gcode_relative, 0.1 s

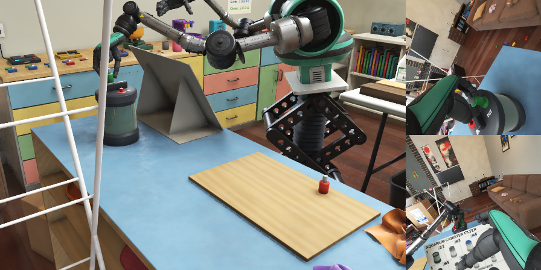R 521 -67 393, -14 85 -51, 97 22 12, 96, tips 15 -12 123, 21 106 124, 4 106 125, -13 107 122, -28 104 102. L 700 259 214, -15 29 -94, -89 -46 0, 16, tips 15 -29 124, 23 -61 125, 5 -59 125, -10 -43 56, -22 -42 51. Base. Camera 309 1463 526, 6 -92 -39, -100 -7 1

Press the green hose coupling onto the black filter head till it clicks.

T2 G91 G1 X0.3 Y-0.2 Z-4.1 A0.0 B0.0 C0.0 S1.6
